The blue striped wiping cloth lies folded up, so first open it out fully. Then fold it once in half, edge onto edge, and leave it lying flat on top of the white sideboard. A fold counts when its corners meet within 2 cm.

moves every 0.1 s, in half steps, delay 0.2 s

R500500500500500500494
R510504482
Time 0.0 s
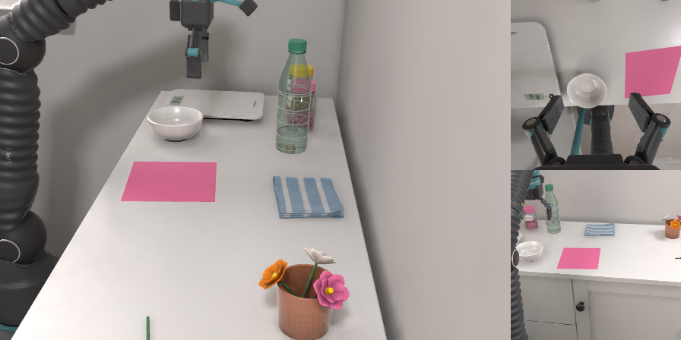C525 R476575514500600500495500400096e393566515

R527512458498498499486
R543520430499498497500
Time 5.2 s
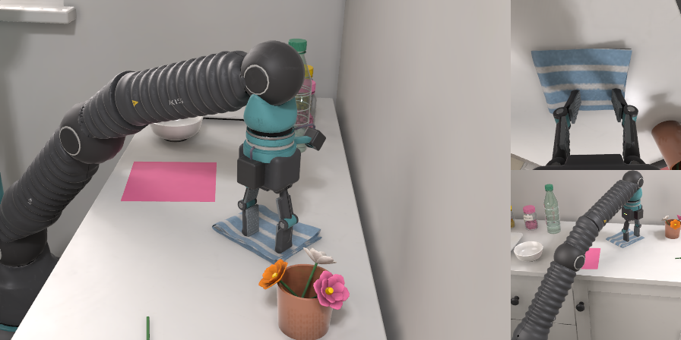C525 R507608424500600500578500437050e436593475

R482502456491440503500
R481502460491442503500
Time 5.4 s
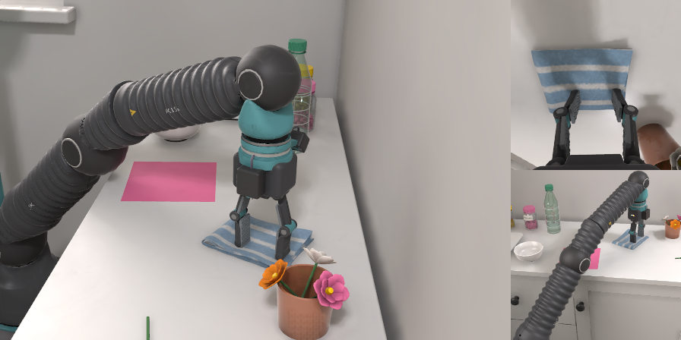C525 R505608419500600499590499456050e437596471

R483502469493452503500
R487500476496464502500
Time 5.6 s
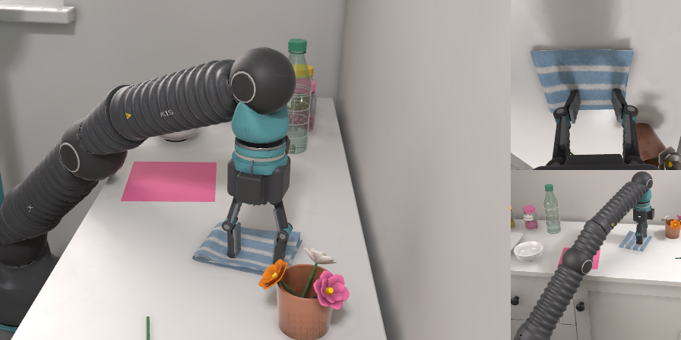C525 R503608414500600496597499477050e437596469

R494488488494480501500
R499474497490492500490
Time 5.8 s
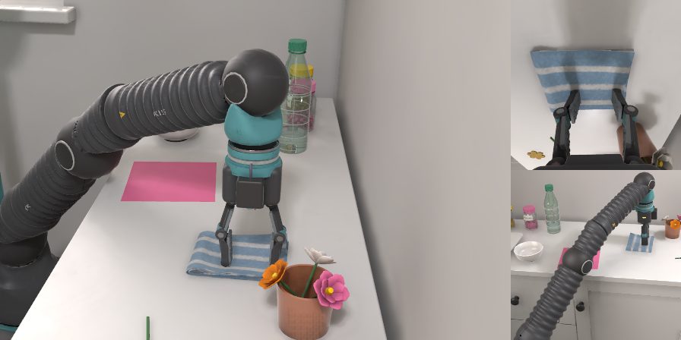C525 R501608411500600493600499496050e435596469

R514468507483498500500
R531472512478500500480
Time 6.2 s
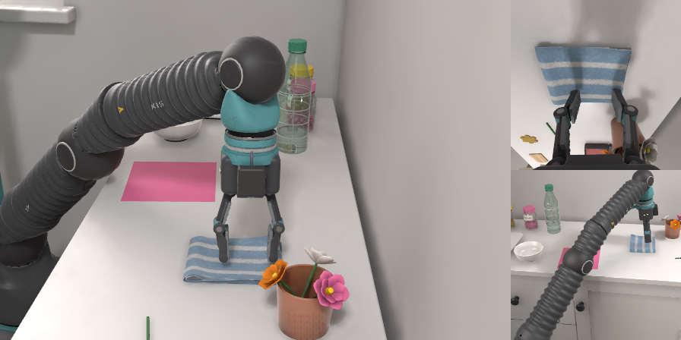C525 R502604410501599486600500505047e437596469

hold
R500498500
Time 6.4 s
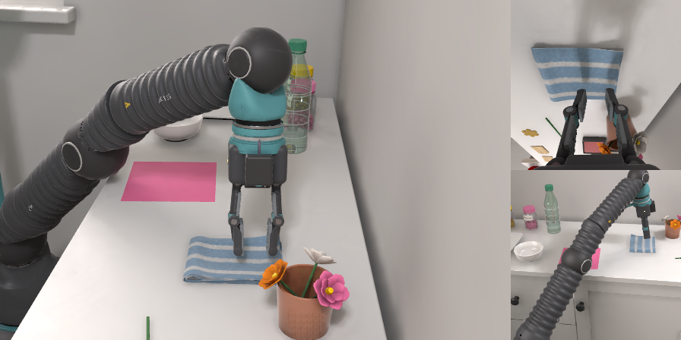C525 R503602411501599483600500505030e438597470

hold
hold
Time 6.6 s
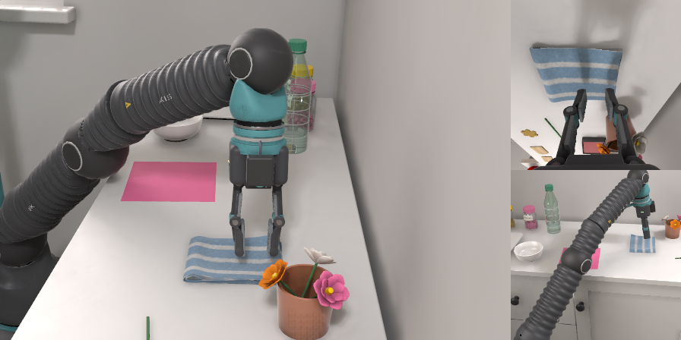C525 R503602411501598483600500505030e438596471

hold
R500504500e494488505
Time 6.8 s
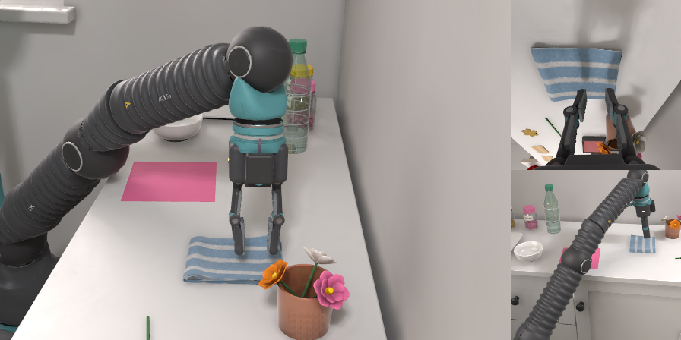C525 R503602411501598482600500505030e438597470

Re485470511
Re477450516
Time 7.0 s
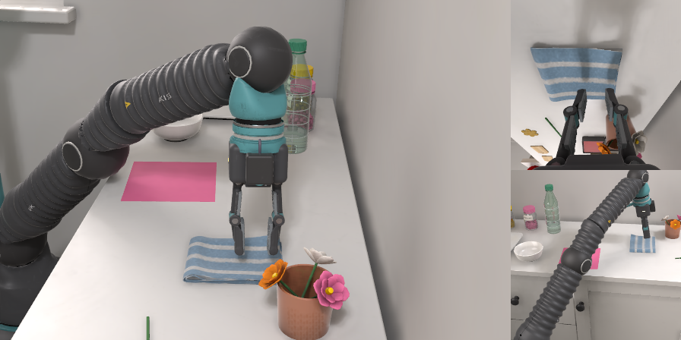C525 R503602411501598482600500505030e438597470

Re476442517
Re476440517
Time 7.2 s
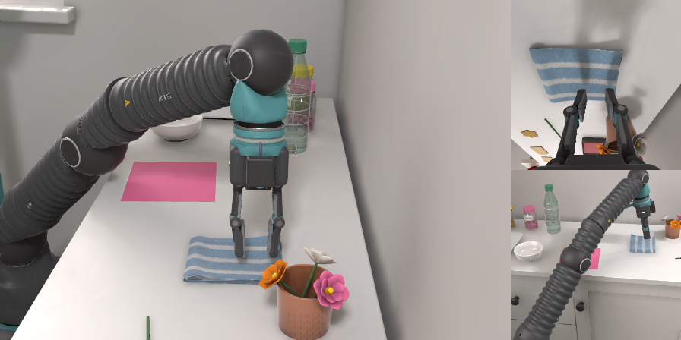C525 R503603411501598483600500505030e436594471

R500500500e481448514
R500498500e486458510
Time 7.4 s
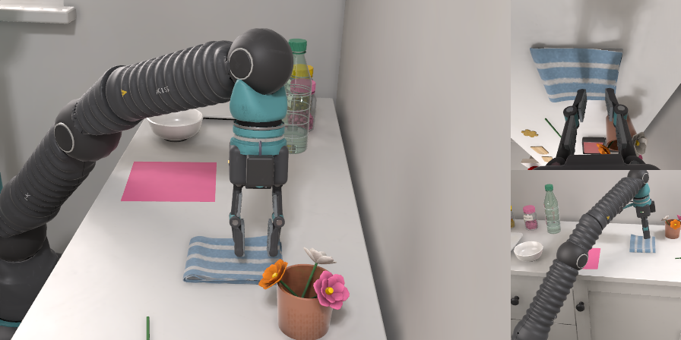C525 R503602411501598483600500505030e434588473

Re491474506
hold
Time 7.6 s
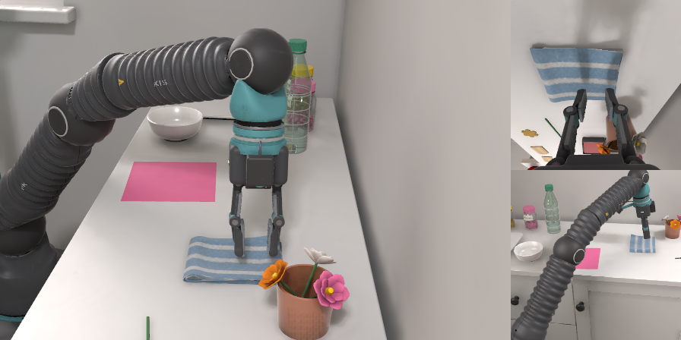C525 R503602411501598483600500505030e432582475

hold
R503500502
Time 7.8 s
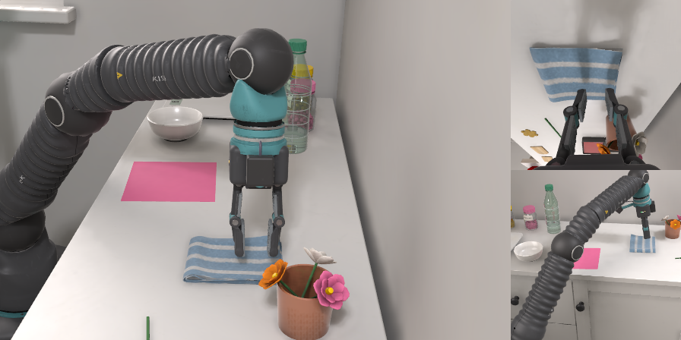C525 R503602411501598483600500505030e431579476

R526504515500508500500
R544512528500514500500
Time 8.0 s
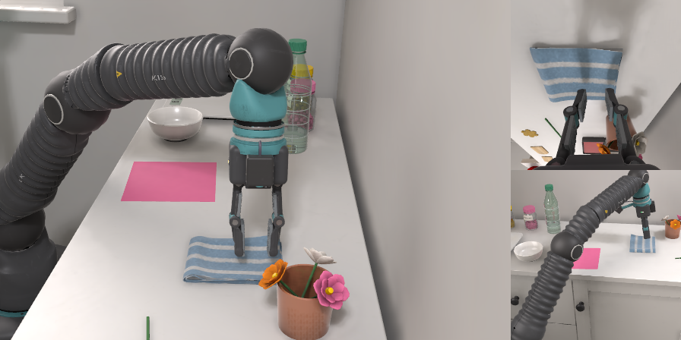C525 R503602411501598483600500505030e431579476

R536524522504510501500
R513526506507504500488
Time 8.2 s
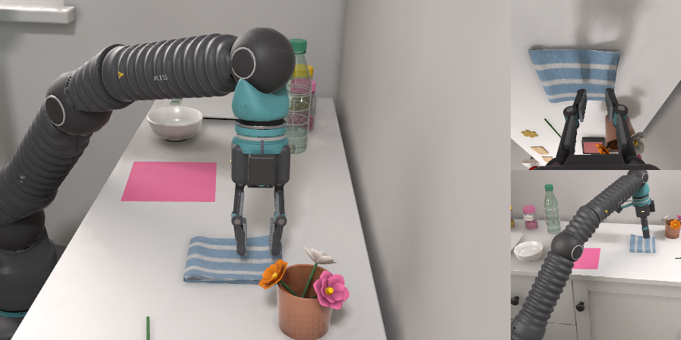C525 R505603412501598483600500503030e433580476

R498518499
R496506499503500499478
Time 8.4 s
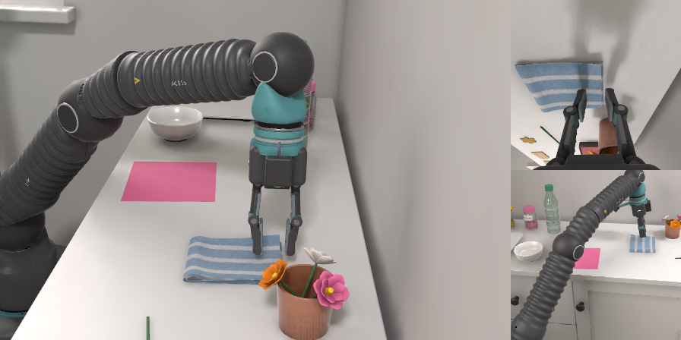C525 R510605415500599484600500498030e436583476

R494500501
R496500499500500500471
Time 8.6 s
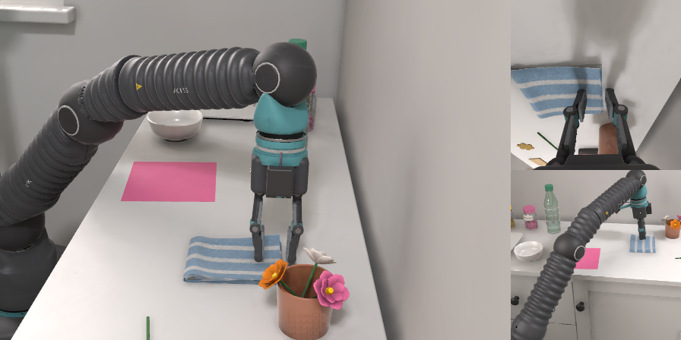C525 R510608415499599486600500498030e436583475

R494498501
hold
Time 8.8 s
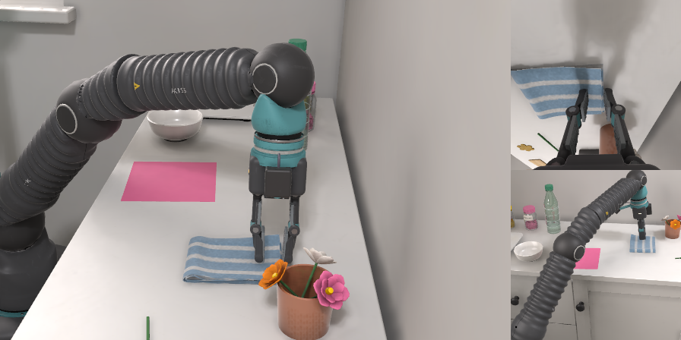C525 R509608415500599486600500498017e435582475

R494500501
R496502499
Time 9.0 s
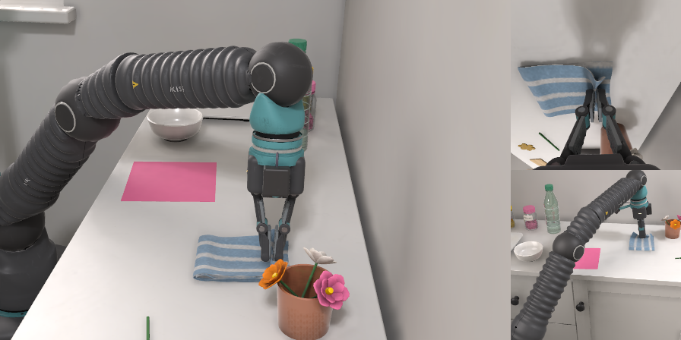C525 R509607415500599486600500498003e435582476

R494502501
R496498499
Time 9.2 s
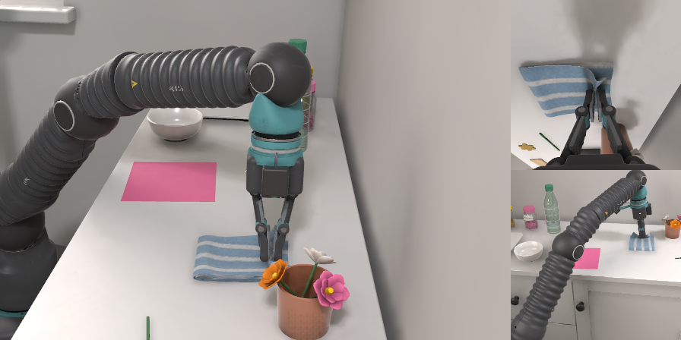C525 R508607415500599486600500498003e434581476

R491480499504500501500
R490466498507500500500
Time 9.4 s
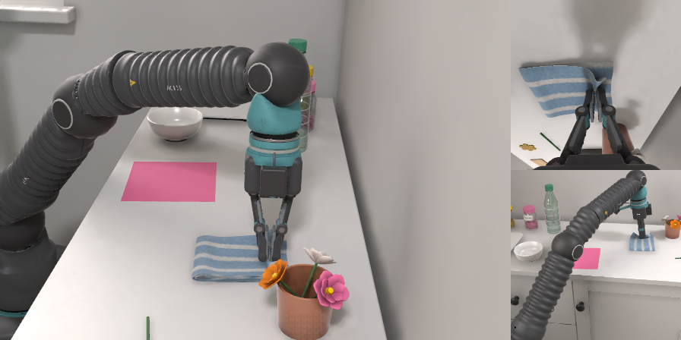C525 R508607415500599486600500498003e434581476

R494472498
R497490501
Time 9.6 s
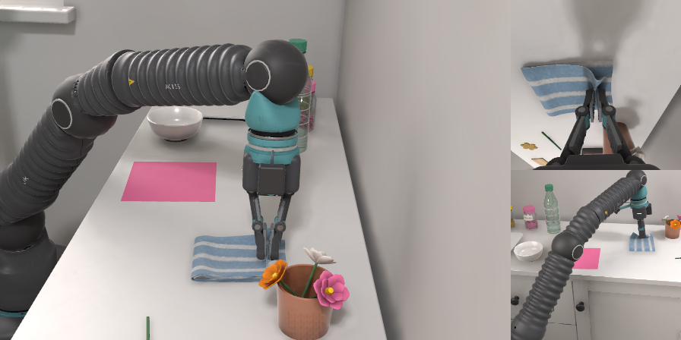C525 R507606415500599487600500498003e434581475

R500500500
hold
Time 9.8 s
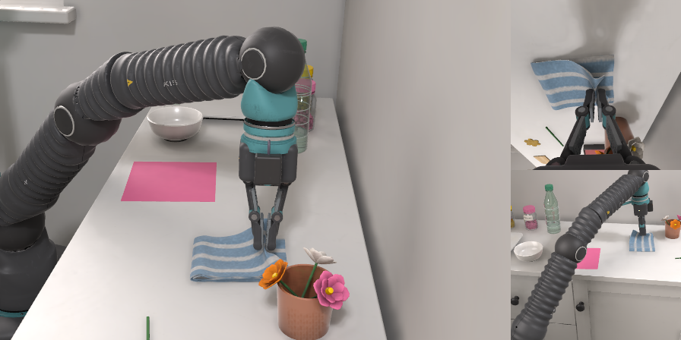C525 R506602415500599489600500498003e435583474

hold
R480472501497500493500
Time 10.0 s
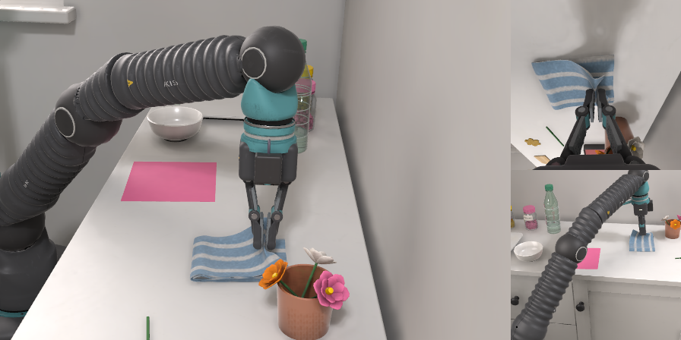C525 R506602415500599489600500498003e435583473

R458444500496500485500
R433428502496500478500
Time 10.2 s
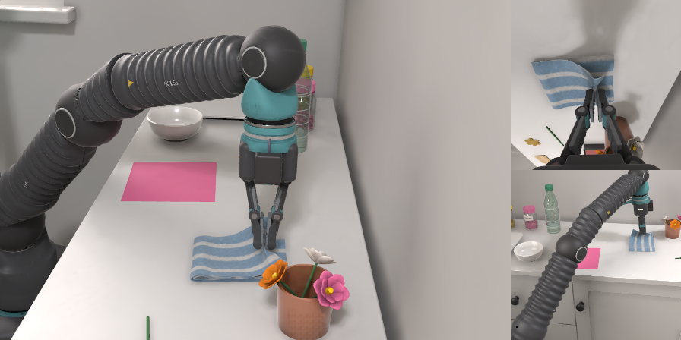C525 R506602415500599489600500498003e435583473

R420440500500500476500
R402454501502500470500
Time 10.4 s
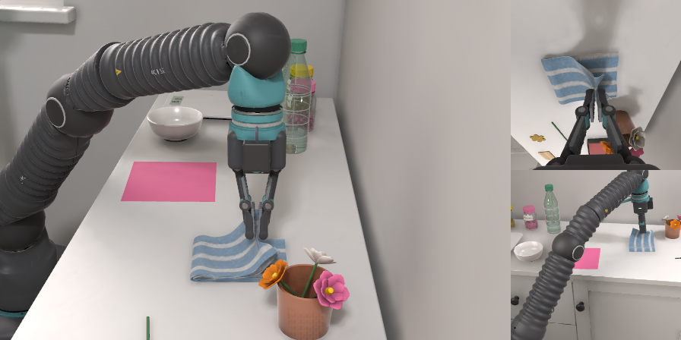C525 R502596415505599488600495498003e430578476

R394478502501500467500
R391494503502500465500
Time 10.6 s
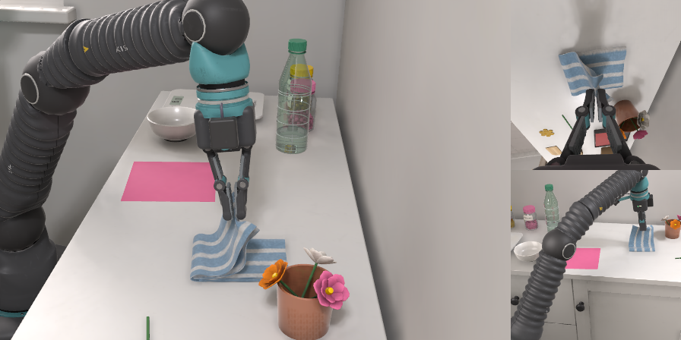C525 R493590415514598487599486498003e419570481

R392508501504498466500
R398530500503498468500
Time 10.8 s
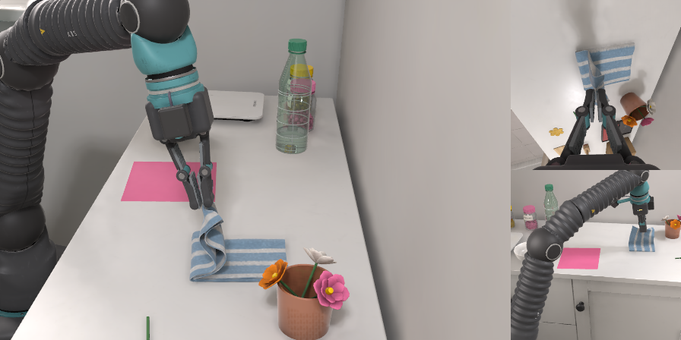C525 R482587415526596488596474498003e404563488

R408550502502500472500
R424566501500500478500
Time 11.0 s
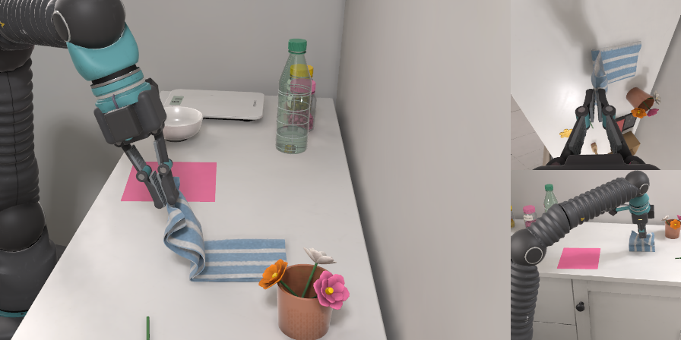C525 R471588415538592489592461498003e393558496

R438572501501498484500
R460564502501498488500
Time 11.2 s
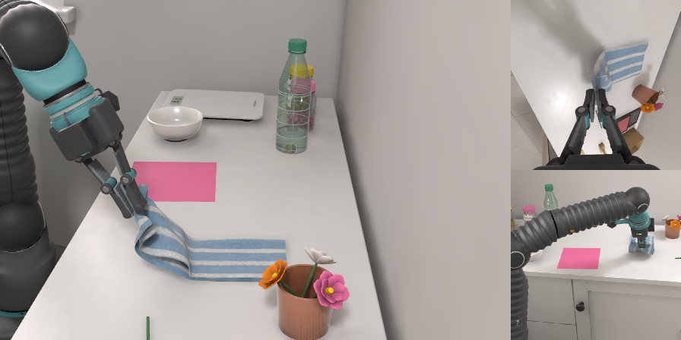C525 R461593415549587490587451498003e385556504

R477548501500500493517
R490526500
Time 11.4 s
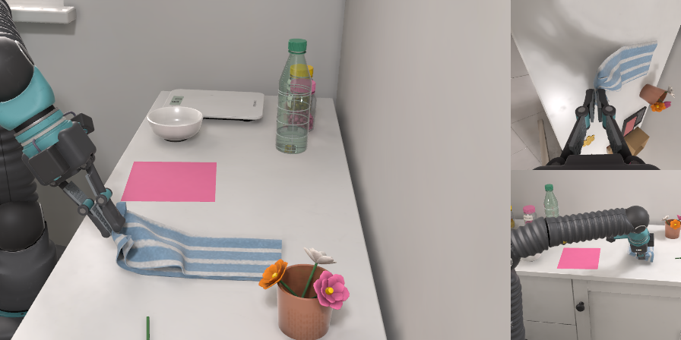C525 R454601416554583490584445499003e382556509

hold
R500502500
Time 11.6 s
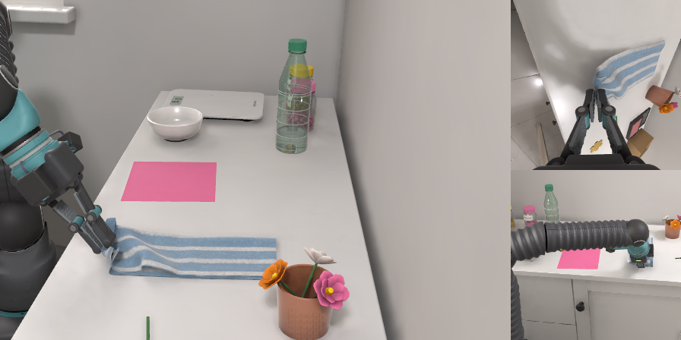C525 R451606416557581490582442499003e381556510

hold
hold
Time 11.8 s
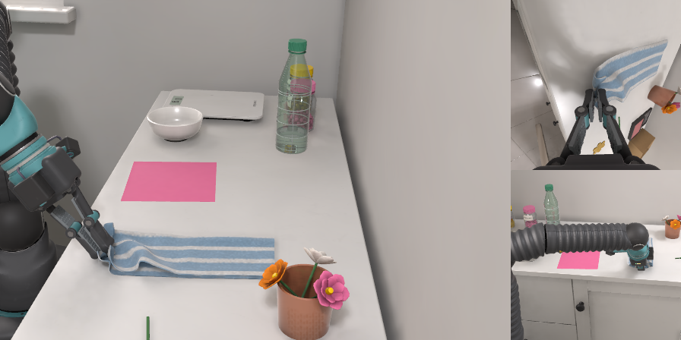C525 R451607416557581490582442499008e380556510

R497500501
R490484500
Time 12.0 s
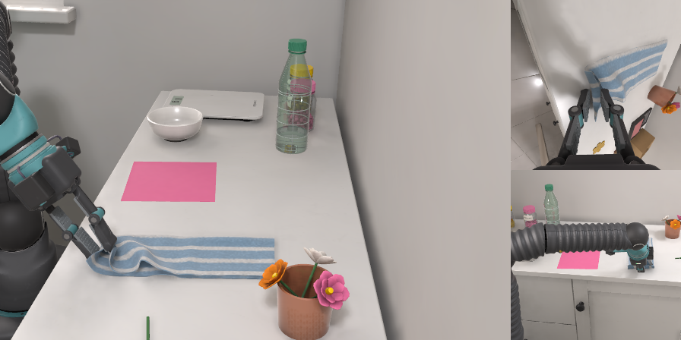C525 R451607416557581490582442499019e380556510

R484464499502502504503
R502454497508512523500
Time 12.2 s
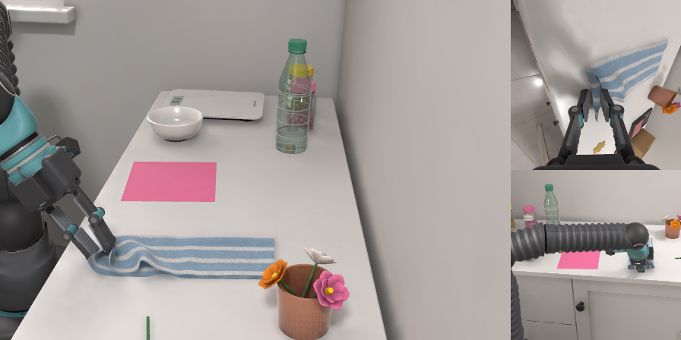C525 R450607416557581490582442499019e380556511

R526456494516524540506
R543464491517532549500
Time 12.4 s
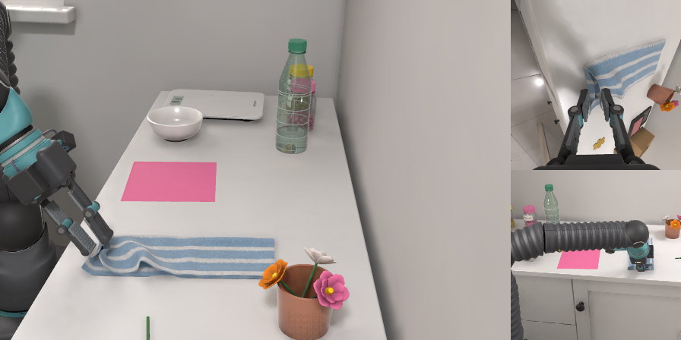C525 R449604416556582490582443498020e380556511

R546470490517536549503
R551476489517538546500
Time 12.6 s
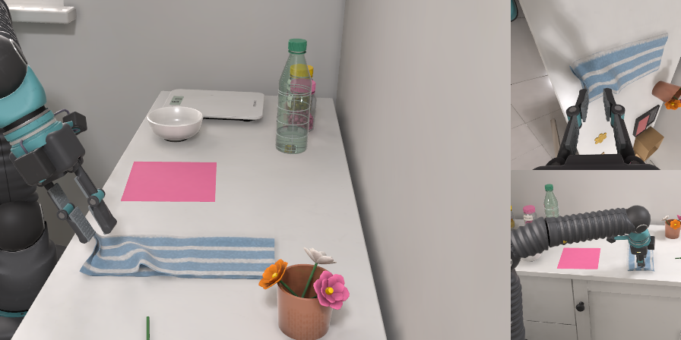C525 R451599415543590491589456488026e383556506

R554480489518542541500
R567488488516548530500
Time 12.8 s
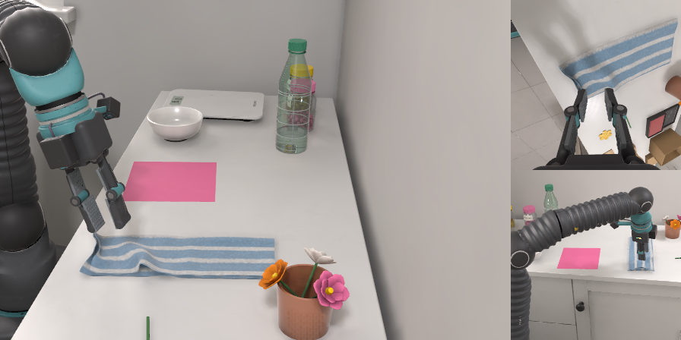C525 R456595414525596493593474473029e390558498

R575494486509554518500
R578498486504560508500
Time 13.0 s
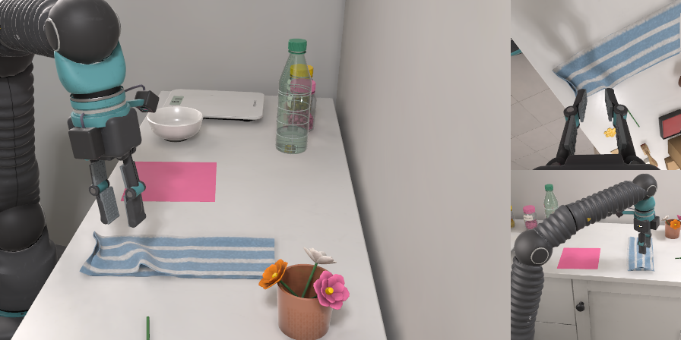C525 R461593413509600496590490458029e399561488

R575502486503562499500
R570504487501562496500
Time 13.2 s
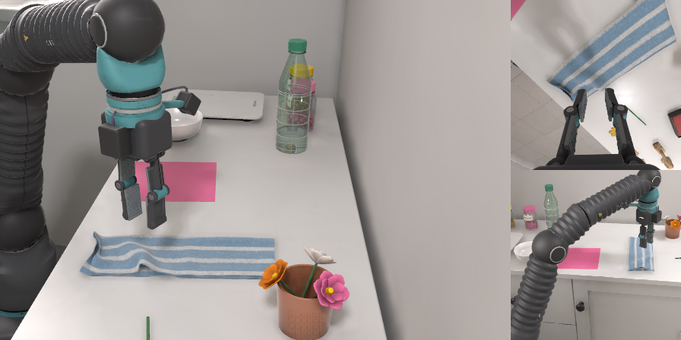C525 R469592411501600499580498441029e409567480

R565506487499562494500
R562506487498560492500
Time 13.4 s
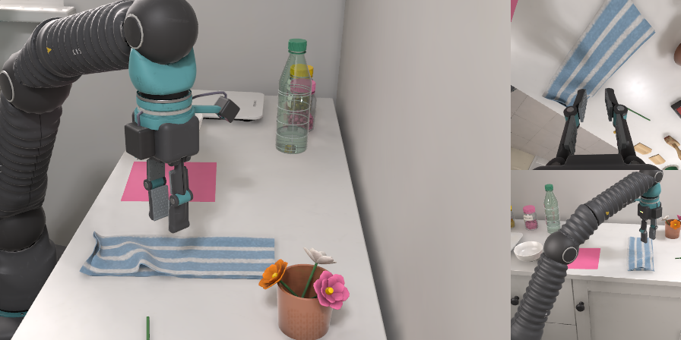C525 R477592410500600499565499424029e417572475

R562508487497560491500
R557510488497560491500
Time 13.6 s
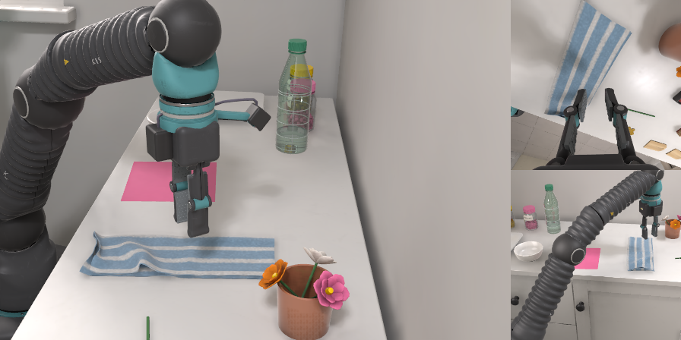C525 R484592408502600499545498411029e423577471

R551510489497554491500
R532506493497534493500
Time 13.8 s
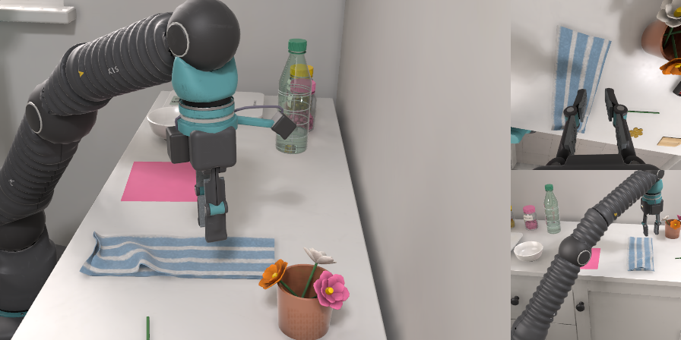C525 R491593407504600497524496403029e428581468

R511502498498512496500
hold
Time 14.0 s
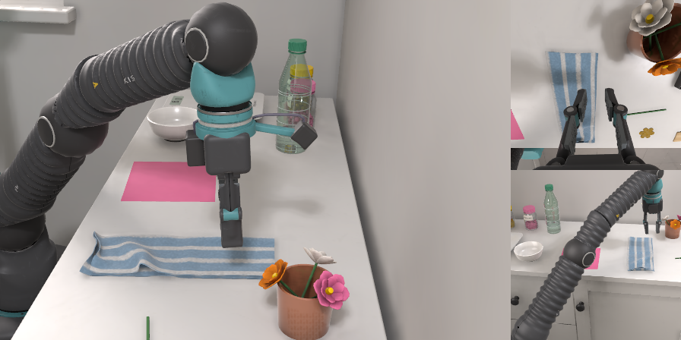C525 R496594405507600494503494400029e432586465

hold
R507522505505498503500
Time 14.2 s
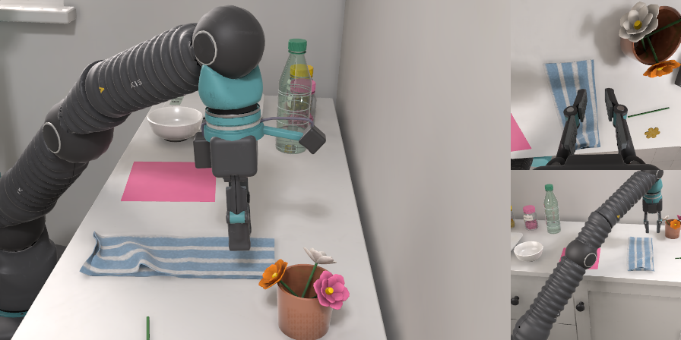C525 R498595405507599493498493400029e433586465

R512542508509498504500
R515554510510496507500
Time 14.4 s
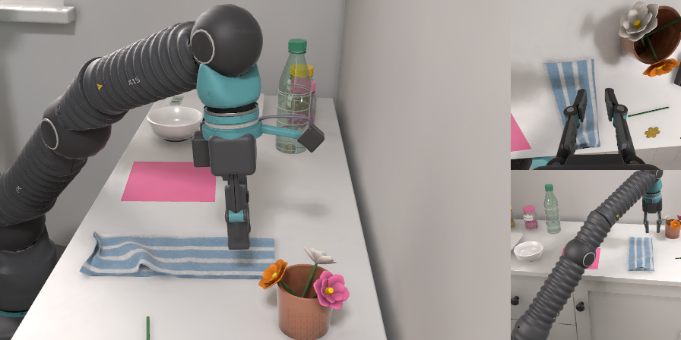C525 R498594405508599493498493400029e432586466

R510548510507496507500
R507542505504498508500
